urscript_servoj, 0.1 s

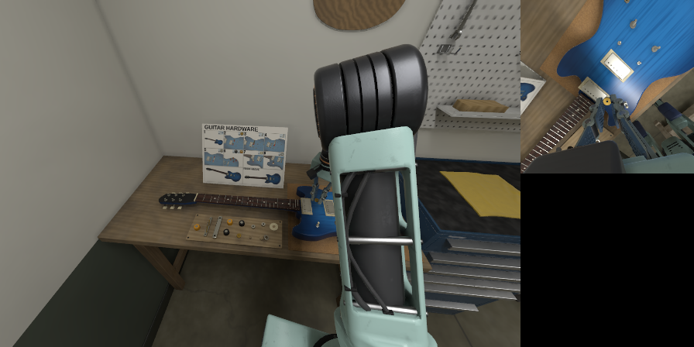R joints -34 32 -35 103 22 52 12, 512 62 141, 0 0 -100, -39 -92 0, 16. Torso joints 425. Base. Head 15 42. Camera 0 157 688, 72 19 -67, 26 -97 0
servoj([-0.5971, 0.5581, -0.6089, 1.7952, 0.3919, 0.9116, 0.2169])
rq_move(226)
set_torso([0.425])
set_base([0.000, 0.000, 0.0000])
set_head([0.2617, 0.7332])

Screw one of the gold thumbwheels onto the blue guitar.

servoj([-0.5192, 0.6073, -0.6155, 1.7216, 0.4120, 0.9446, 0.2132])
rq_move(243)
